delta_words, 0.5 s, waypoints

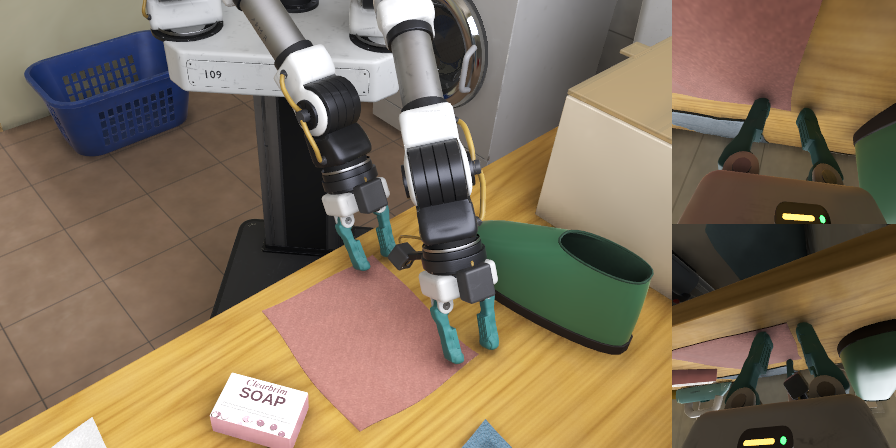R 51 587 611, 31 85 -43, 81 0 58, 27. L 153 587 467, 22 85 -48, 90 1 43, 30. Camera 1467, 0 66 75, 100 -1 0

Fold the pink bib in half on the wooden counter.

R left 10 down 5 near 8 tipaway 0 close 27 L left 10 down 5 near 5 tipaway 0 close 28
